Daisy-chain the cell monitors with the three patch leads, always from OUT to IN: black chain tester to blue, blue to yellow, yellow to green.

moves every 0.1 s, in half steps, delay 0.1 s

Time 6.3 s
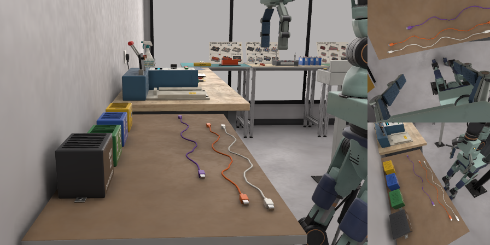C513 R564509528500600500490500599138e638425573

hold
B505500497
B518499491
B533499483
B542498479
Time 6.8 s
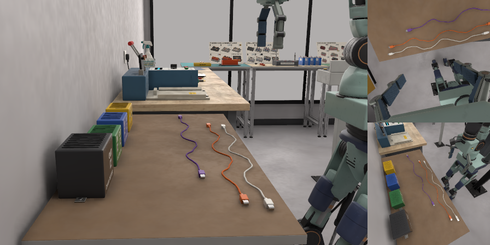C513 R559509529499600500491500600138e635425573

B540498480
B528499486
B511500494
hold
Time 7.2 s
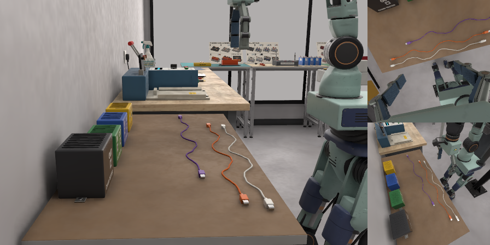C513 R540510534500600500497500600138e618425573

hold
hold
hold
hold
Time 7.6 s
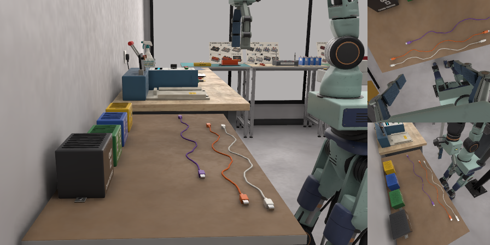C513 R541509534500600500496500600138e618425573

R500500500500500500460
R497508497498494501460
R492516492497486503460
R488526488495480504460
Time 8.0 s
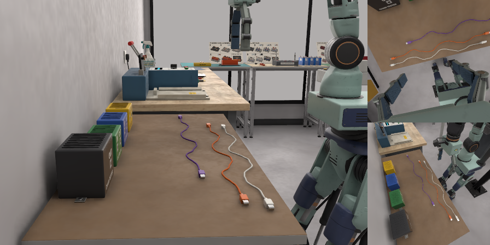C513 R540511533499600499491501600120e618425574

R484534483493472505460
R480540478492468508460
R478542475492466508460
R478542475492466508463
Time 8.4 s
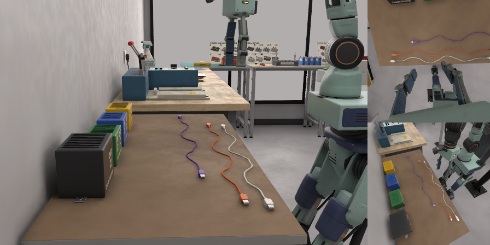C513 R537518529496600494472505596070e615426574

R476544475491464508500
R475542478490466507500
R475542478492466506500
R473544479492466508500
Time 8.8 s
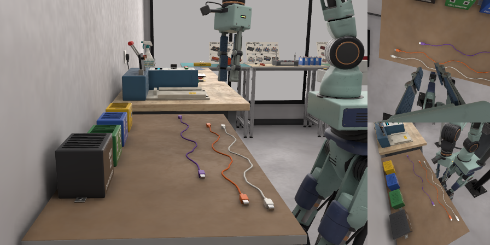C513 R531528524494599486447508584040e608427575

R475546478491464508500
R478544479491466508500
R480542478491466508500
R479542477491464508500
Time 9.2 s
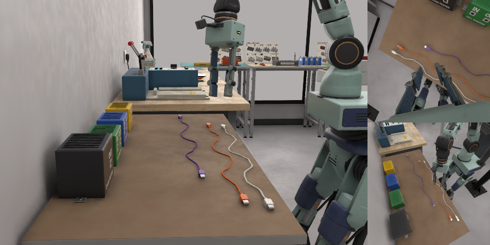C513 R526539518493597477423510563040e596432578

R479542477492466508500
R476542475492466508500
R478544475491464508500
R479546477490466507500
